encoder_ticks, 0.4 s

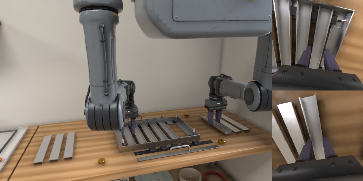R joints -6 -1 11 95 -1 -89 -13, 392 -314 24, 0 0 -100, -4 100 0, 33. L joints -7 2 -13 98 -15 -91 31, 370 146 36, 0 0 -100, -5 100 0, 40. Torso joints 728. Base. Camera -473 260 458, 95 -18 -26, -19 -98 -3
1985,2035,2173,3124,2042,1036,1899,33,1963,2066,1898,3167,1873,1015,2405,40,728,0,0,2048

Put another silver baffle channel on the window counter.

1987,2036,2173,3103,2042,1055,1900,24,1968,2074,1890,3136,1878,1044,2409,40,728,0,0,2048
